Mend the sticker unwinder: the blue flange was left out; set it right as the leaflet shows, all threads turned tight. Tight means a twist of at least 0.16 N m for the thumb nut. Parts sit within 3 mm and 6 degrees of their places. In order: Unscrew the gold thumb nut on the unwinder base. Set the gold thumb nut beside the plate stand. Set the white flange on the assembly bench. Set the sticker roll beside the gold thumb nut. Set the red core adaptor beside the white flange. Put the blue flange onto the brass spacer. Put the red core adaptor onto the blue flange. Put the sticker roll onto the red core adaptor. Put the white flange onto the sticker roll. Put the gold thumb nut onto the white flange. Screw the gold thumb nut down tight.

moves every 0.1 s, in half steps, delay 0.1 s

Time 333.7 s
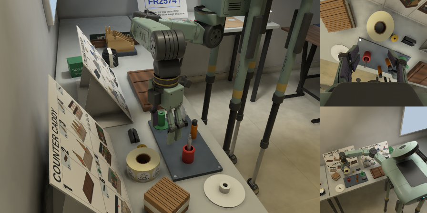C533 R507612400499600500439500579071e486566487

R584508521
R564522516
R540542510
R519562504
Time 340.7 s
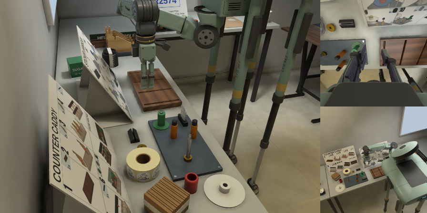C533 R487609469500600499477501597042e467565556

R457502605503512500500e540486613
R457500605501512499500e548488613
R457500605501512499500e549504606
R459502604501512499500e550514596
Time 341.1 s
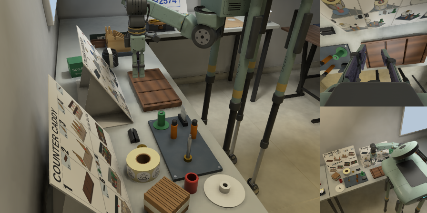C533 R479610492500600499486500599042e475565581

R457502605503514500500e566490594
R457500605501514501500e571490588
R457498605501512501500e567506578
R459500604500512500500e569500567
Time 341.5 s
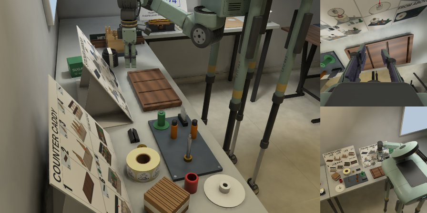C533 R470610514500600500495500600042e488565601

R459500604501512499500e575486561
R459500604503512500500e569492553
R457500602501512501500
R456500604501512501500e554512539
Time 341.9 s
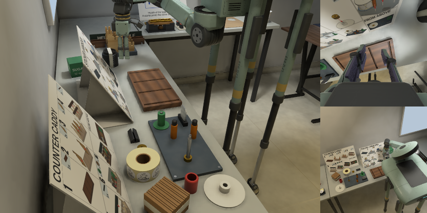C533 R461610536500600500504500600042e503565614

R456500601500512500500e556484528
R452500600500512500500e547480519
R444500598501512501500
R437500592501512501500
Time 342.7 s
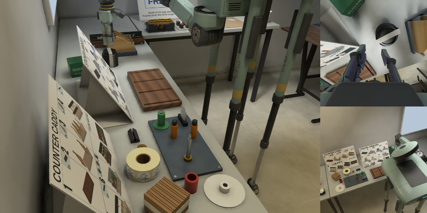C533 R437610576501600499522500598042e513566621

R403502558501512501500
R400500549503512503500
R397502546503512503500
R398506545503512503500
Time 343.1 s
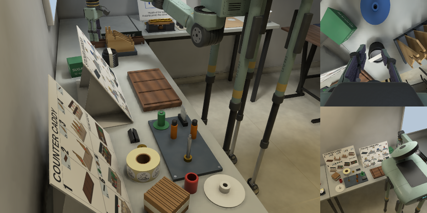C533 R417610589501600499531500595042e501567614

R403524543502512504500
R415552536500512503500
R439574525501512501500
R464590513503512503500
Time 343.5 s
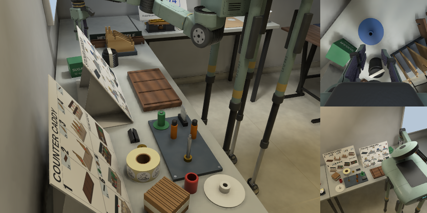C533 R398615599501600499539501592042e486571601

R483582503503508503500
R494556497
R497530494
R498512496
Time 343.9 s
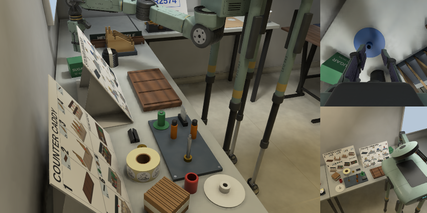C533 R393631601501600500544500590042e483578599

R499504499
hold
hold
R495516487
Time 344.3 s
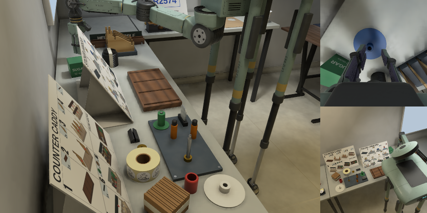C533 R393633601500600500544500590042e483579599

R489532479
R489550482
R497552494499502501472
R500536500
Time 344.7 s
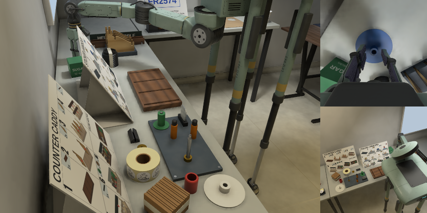C533 R391640598500600500544500590042e481582598

R500514500
hold
hold
hold
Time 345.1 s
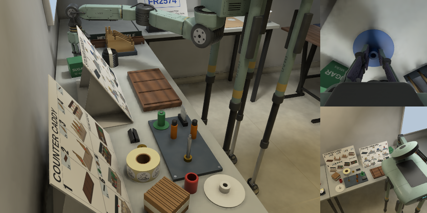C533 R391643598500600499545501589024e482585599

R500482500
R500460500
R500434500
R501420501500498500500
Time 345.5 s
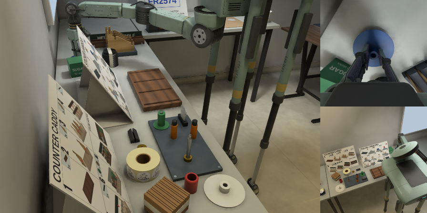C533 R391638598500600499545501589023e482583599

R507404498501494499500
R515396492501490499500
R538406483500488500500
R561428475500488500500
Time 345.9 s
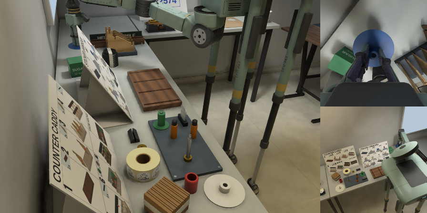C533 R394617597500600500540500592023e482573597

R584456468500486500500
R596480461499486499500
R603496456497486497500
R603500456497488497500
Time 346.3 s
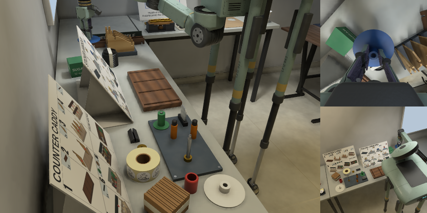C533 R412609589498600501531500595023e496567610

R600500454498488496500
R600502448498486496500
R595502441499486499500
R591502434499488499500
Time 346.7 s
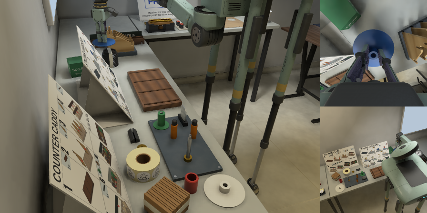C533 R433609579499600501521500598023e510566619

R582500426497488497500
R576500418497486497500
R570502412499486499500
R563502408499488499500
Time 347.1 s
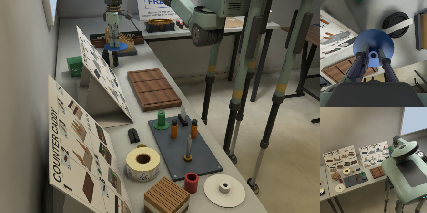C533 R449609564499600500512500599023e516565622

R556500402499486499500e472482480
R548500400499486499500e462476470
R547500396499486499500
R546500398499488499500
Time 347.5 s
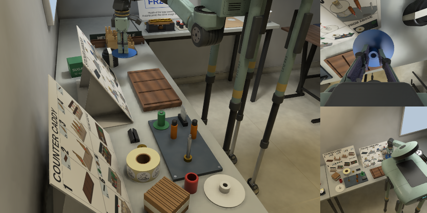C533 R461609543499600501502499600023e511561619

R546500398499488499500
R547500399499486499500
R546500398497486500500
R546500398499488499500e427504432
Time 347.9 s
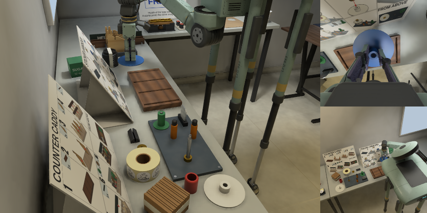C533 R470609522500600501493499600023e500557609

R546500398499488499500e425508425
R546502398499486499500e435494418
R546500401499486499500e438498410
R544500402497488500500e438512402
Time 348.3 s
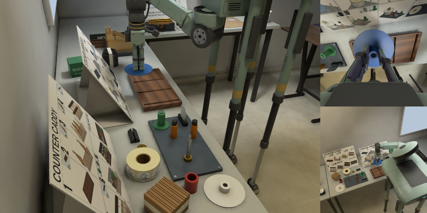C533 R480609500500600501483499599023e485556592

R543500401497488500500e448504397
R544500399497486500500e459494391
R546500401500486500500e457514384
R547500399500486500500e464516380
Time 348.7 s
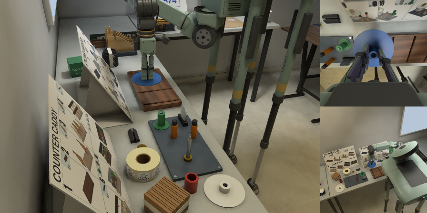C533 R490609479500600500474500596023e474556571

R544500402499488499500
R547498399497488500500
R547498399497486500500
R546500401499486501500
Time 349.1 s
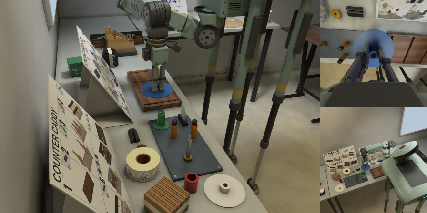C533 R499609458500600500465500594023e469557545

R544500399499486501500
R544500399497488500500
R544500399497488500500
R543500401497486500500
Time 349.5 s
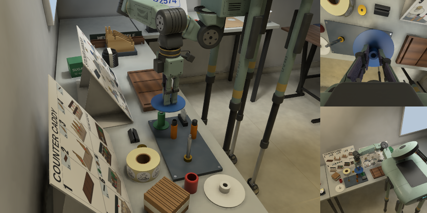C533 R509610437500600500456500590023e472556522

R544498399499486501500
R544500399499488501500
R543502403497488500500
R536506414497488500500
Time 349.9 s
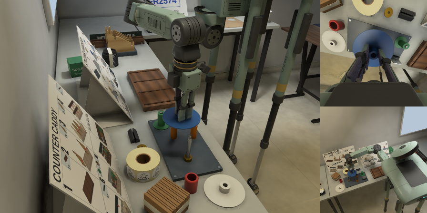C533 R519610415500600501448499585023e481558499

R524516438497490500500
R513524466497494500500
R504516487
R500506497
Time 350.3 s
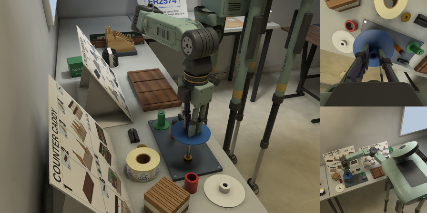C533 R524613404500600500443500582023e488561487

hold
hold
R499502501
R497506500503500500500
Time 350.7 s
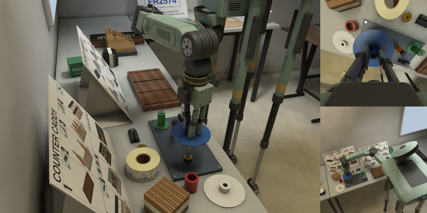C533 R524614404500600499443501582023e488561487

R497516500
R499524501
R499524501
R500524500
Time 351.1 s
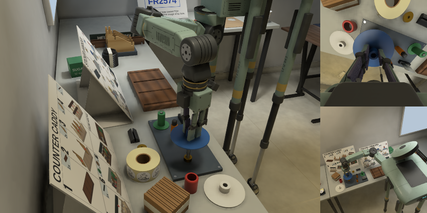C533 R523617404500600501443500582023e488563487

R500530500
R500544500
R500552500
R500558500
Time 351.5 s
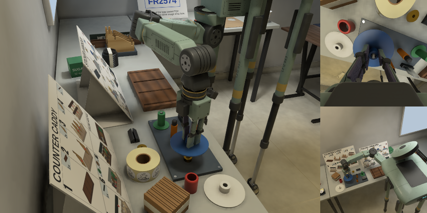C533 R523625404500600501442500582023e487566487

R500552500
R500544500
R500532500
R500522500
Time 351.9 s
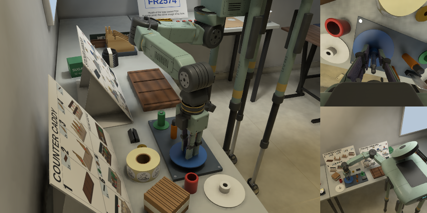C533 R523635404500600501443500582023e486571486

hold
hold
hold
R500502500500500500515
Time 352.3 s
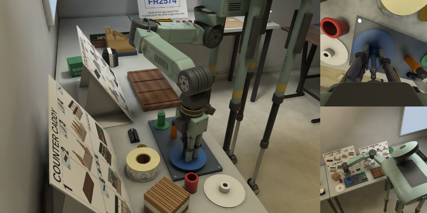C533 R523637404500600500443500582023e485573486

hold
hold
hold
R500496500
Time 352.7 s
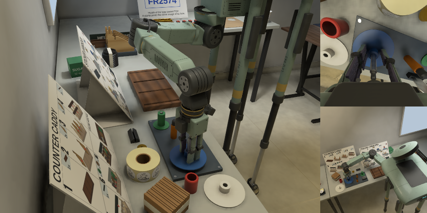C533 R523638404500600500443500582038e485573486

R500482500
R500462500
R500440500
R500426500
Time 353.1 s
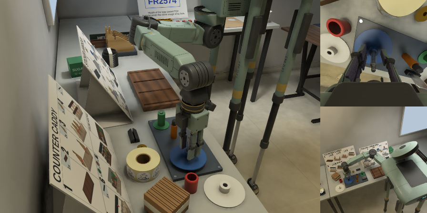C533 R523632404500600500443500582038e486571486

R500422500
R500426497500500500516
R501440482
R500458462
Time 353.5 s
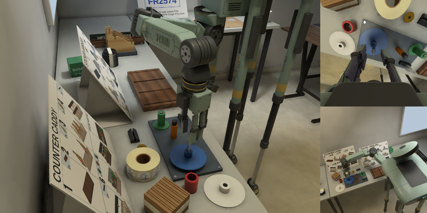C533 R523616404500600500443500582041e487564487

R500478435
R501494416
R504514411
R501534416
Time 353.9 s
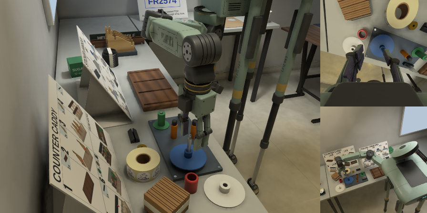C533 R523612389501600501443500582054e498563477

R501556441
R499568466
R498562485
R498542496
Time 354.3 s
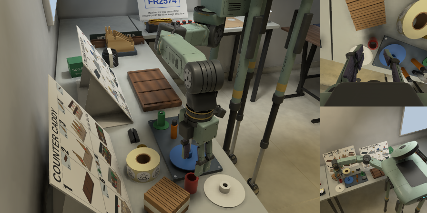C533 R523623378501600501443500582054e509570467

R500522500
hold
hold
hold
R500520500
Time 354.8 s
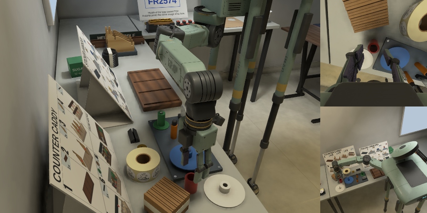C533 R523627378500600500443500582054e508573467

R501542499
R501556499
R501548499499498501472
R500530500
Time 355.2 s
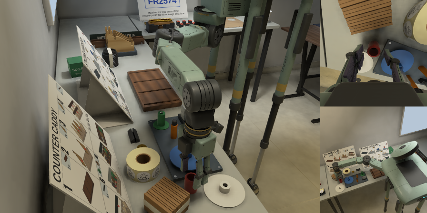C533 R524635378500600500443500582054e507576467

R500512500500500500500
hold
hold
hold
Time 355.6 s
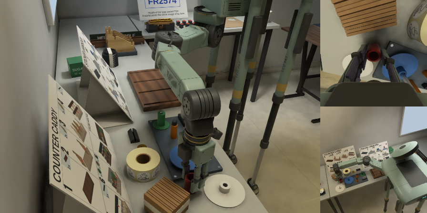C533 R524639378500600500442500582037e507578467

hold
hold
R500480500
R500460500
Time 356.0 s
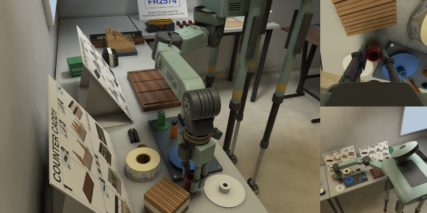C533 R524639378500600500442500582036e507578467

R500436500
R500422503
R500402508
R499394518
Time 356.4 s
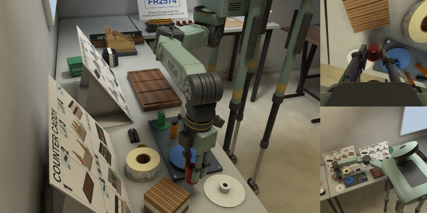C533 R524626378500600500442500582036e508572467

R499408545
R499434575
R498466593e424460574
R500492598
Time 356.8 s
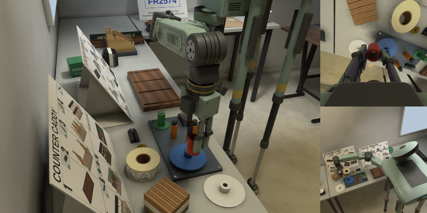C533 R524607387499600499442500582036e502562474

R500512576
R499522551
R499516521
hold
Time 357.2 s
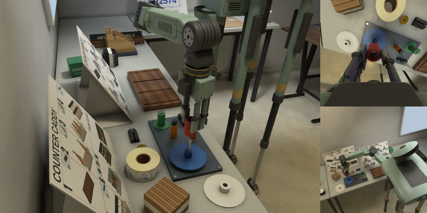C533 R523608403499600499442500582036e490558487

hold
hold
R501518501
R501536501
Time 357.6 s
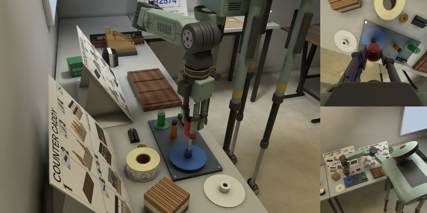C533 R523609404500600500442500582036e489559487

R500554500
R500560500499500499500
R500560500
R500550500
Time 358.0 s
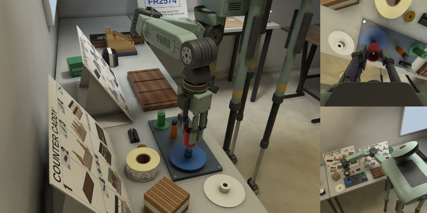C533 R524620404500600500442500582036e487563487

R500538500
R500526500
R500522500
R500522500
